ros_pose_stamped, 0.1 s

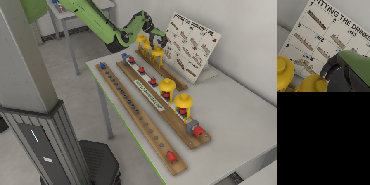R 505 -452 151, 0 0 -100, 57 -82 0, 44, tips 15 17 124, 24 76 125, 6 76 125, -10 40 66. Base. Camera -682 -683 786, 74 23 -63, 25 -97 -7
pose: {position: {x: 0.5052, y: -0.4516, z: 0.1510}, orientation: {x: -0.955, y: -0.297, z: 0.000, w: 0.002}}
gripper: {position: 0.0439}
thumb: {thumb_x: 0.0151, thumb_y: 0.0174, thumb_z: 0.1244}
index: {index_x: 0.0241, index_y: 0.0764, index_z: 0.1253}
middle: {middle_x: 0.0063, middle_y: 0.0760, middle_z: 0.1251}
ring: {ring_x: -0.0101, ring_y: 0.0405, ring_z: 0.0656}
base: {forward: 0.0000, left: 0.0000, turn_left: 0.000}

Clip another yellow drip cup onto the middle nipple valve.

pose: {position: {x: 0.5052, y: -0.4518, z: 0.1478}, orientation: {x: -0.954, y: -0.299, z: 0.000, w: 0.002}}
gripper: {position: 0.0440}
thumb: {thumb_x: 0.0153, thumb_y: 0.0170, thumb_z: 0.1243}
index: {index_x: 0.0241, index_y: 0.0765, index_z: 0.1252}
middle: {middle_x: 0.0063, middle_y: 0.0761, middle_z: 0.1250}
ring: {ring_x: -0.0101, ring_y: 0.0405, ring_z: 0.0657}
base: {forward: 0.0000, left: 0.0000, turn_left: 0.001}
